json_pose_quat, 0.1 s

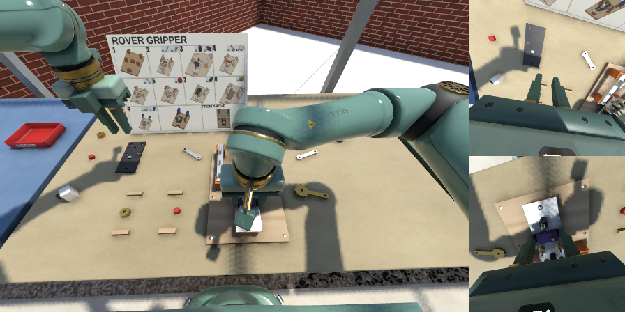R 343 -37 60, 1 0 -100, 0 100 0, 47. L 500 271 151, 0 0 -100, 1 -100 0, 21. Base. Camera 183 -2 431, 62 -1 -78, -2 -100 0
{"right": {"position": [0.343, -0.037, 0.060], "rotation": [0.003, -0.002, 1.000, 0.000], "gripper": 0.047}, "left": {"position": [0.500, 0.271, 0.151], "rotation": [0.002, 1.000, 0.006, -0.002], "gripper": 0.021}, "base": [0.000, 0.000, 0.000]}

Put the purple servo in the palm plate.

{"right": {"position": [0.344, -0.037, 0.085], "rotation": [0.003, -0.004, 1.000, 0.000]}}
